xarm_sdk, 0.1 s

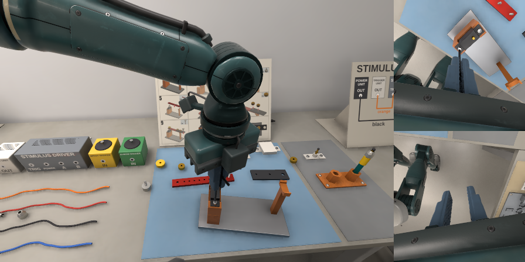R 179 -397 1080, -1 0 -100, 30 -95 0, 26. L 326 -69 1016, 0 0 -100, 37 -93 0, 3. Base. Head -6 37. Camera 116 -9 1301, 79 -8 -60, -10 -100 0
right.set_servo_cartesian([179.1, -396.5, 1080.2, -180.0, 0.4, 17.5])
right.set_gripper_position(202)
left.set_servo_cartesian([326.0, -68.9, 1016.2, -179.8, 0.0, 21.5])
left.set_gripper_position(26)
base.move(0.0, 0.0, 0.0)
head.move(-5.7, 37.2)

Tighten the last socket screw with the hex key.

right.set_servo_cartesian([179.5, -396.8, 1080.5, -180.0, 0.4, 17.5])
left.set_servo_cartesian([325.8, -68.9, 1015.7, -179.7, 0.0, 46.3])
left.set_gripper_position(0)
head.move(-5.8, 37.2)
